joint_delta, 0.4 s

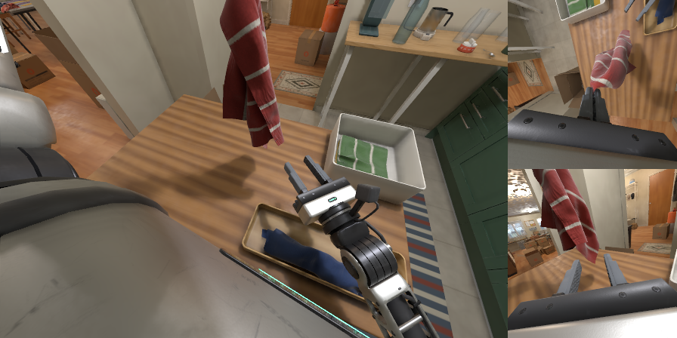R joints 0 23 -46 128 9 -20 7, 359 56 1029, 62 78 0, 78 -62 0, 42. L joints 134 49 -89 97 108 -107 -57, 420 235 1328, 35 0 -94, -89 30 -33, 2. Torso joints 476. Base. Head 29 54. Camera 104 35 1339, 51 28 -81, 48 -88 0

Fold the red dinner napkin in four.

R502500499501501498500500 L499501501500501500499501 B500500500
